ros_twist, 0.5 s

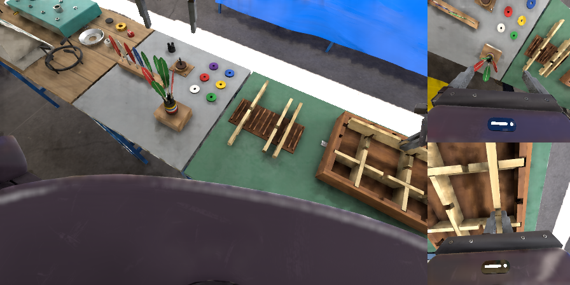R 484 -606 80, 0 0 -100, 93 -37 0, 12. L 564 196 365, 0 0 -100, 0 -100 0, 110. Base. Camera 117 7 659, 42 7 -91, 17 -99 0

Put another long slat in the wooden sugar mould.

right_twist: {linear: {x: 0.001, y: -0.001, z: -0.021}, angular: {x: 0.00, y: 0.00, z: 0.00}}
right_gripper: {position: 0.000}
left_twist: {linear: {x: 0.000, y: 0.000, z: 0.000}, angular: {x: 0.00, y: 0.00, z: 0.00}}
left_gripper: {position: 0.110}
cmd_vel: {linear: {x: 0.000, y: 0.000}, angular: {z: 0.000}}
